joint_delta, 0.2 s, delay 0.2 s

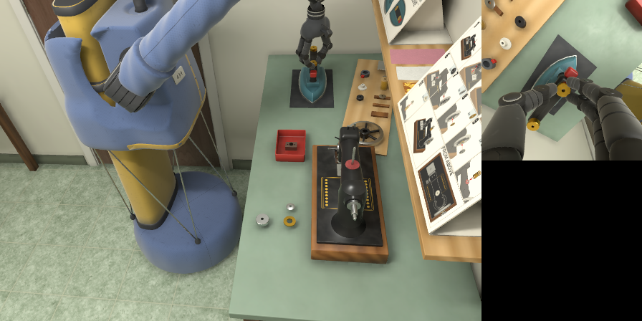R joints 134 1 -116 108 -53 35 -20, 605 183 935, 0 0 -100, -79 -62 0, 15, tips 0 -19 175, 15 17 177, -15 19 177. Torso joints 480. Base. Camera 703 -1212 1801, -21 68 -70, 97 21 -9

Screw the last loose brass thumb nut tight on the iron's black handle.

R458520551498429475948485t500516494i500489496m500488496 B500500500
